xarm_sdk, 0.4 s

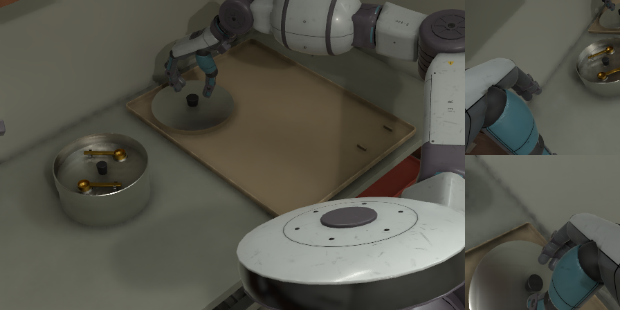R 793 -613 72, 0 0 -100, 99 14 0, 52, tips 21 22 153, 29 94 154, 6 95 154. L 806 6 264, 0 1 -100, -71 70 0, 119, tips 21 14 152, 30 -130 154, 6 -130 154. Base. Camera 23 497 1047, 38 -64 -66, -86 -51 0
right.set_servo_cartesian([793.1, -612.8, 71.8, 179.9, -0.1, 97.8])
right.set_gripper_position(370)
right.move_thumb(21.1, 22.2, 153.2)
right.move_index(29.4, 94.3, 154.5)
right.move_middle(6.0, 94.5, 154.3)
left.set_servo_cartesian([805.9, 6.0, 264.1, 179.8, 0.2, -134.8])
left.set_gripper_position(850)
left.move_thumb(21.4, 13.5, 151.9)
left.move_index(29.9, -129.6, 153.6)
left.move_middle(5.8, -130.1, 154.5)
base.move(0.0, 0.0, 0.0)

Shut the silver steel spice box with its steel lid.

right.set_servo_cartesian([793.0, -612.6, 69.9, 179.8, -0.1, 97.8])
right.set_gripper_position(371)
right.move_thumb(21.2, 22.0, 153.2)
right.move_index(29.4, 94.4, 154.5)
right.move_middle(6.1, 94.6, 154.2)
left.set_servo_cartesian([806.0, 6.2, 264.0, 179.8, 0.2, -134.7])
base.move(0.0, -0.1, 0.0)
